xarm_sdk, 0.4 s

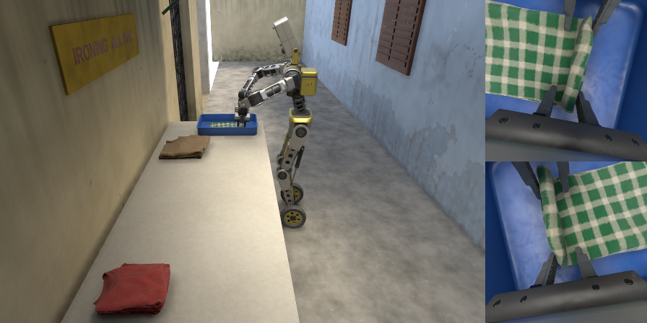R 423 -38 31, 4 33 -94, 99 12 8, 36. L 408 86 31, 12 -31 -94, -99 -12 -9, 36. Base. Camera 143 2406 923, 10 -89 -45, -99 -11 -1
right.set_servo_cartesian([422.5, -37.8, 31.0, 174.9, -19.0, 98.7])
right.set_gripper_position(275)
left.set_servo_cartesian([407.8, 86.0, 30.8, -174.7, -18.6, -85.0])
left.set_gripper_position(282)
base.move(0.0, 0.0, 0.0)

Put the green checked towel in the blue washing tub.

right.set_servo_cartesian([415.8, -38.4, 38.7, 174.9, -19.0, 98.8])
right.set_gripper_position(333)
left.set_servo_cartesian([401.5, 85.4, 38.4, -174.7, -18.6, -84.9])
left.set_gripper_position(329)
base.move(0.0, -0.1, 0.0)
